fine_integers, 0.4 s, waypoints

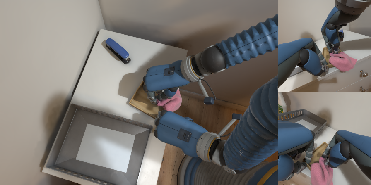R 629 245 36, -14 12 -98, 63 78 1, 0, tips 12 65 196, 32 79 199, 11 72 101, -19 69 90. L 538 252 31, 32 -4 -95, -72 -66 -21, 0, tips 27 -62 198, 30 -87 200, 11 -72 102, -19 -69 90. Camera 469 417 817, 27 -15 -95, -49 -87 0
62850,24487,3562,-9861,-27986,-1016,0,1170,6497,19597,3192,7928,19925,1136,7236,10132,-1928,6919,9018,53806,25157,3110,-27390,12410,-4721,0,2668,-6155,19782,3012,-8740,19993,1096,-7169,10160,-1858,-6886,9039

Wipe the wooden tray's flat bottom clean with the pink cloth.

64762,29237,3295,-10150,-27874,-1325,0,2780,8098,19192,3382,6317,19318,1138,7234,10144,-1927,6916,9029,53843,25147,3079,-27424,12381,-4711,0,3031,-6863,19591,3109,-8005,19799,1095,-7167,10140,-1856,-6891,9030
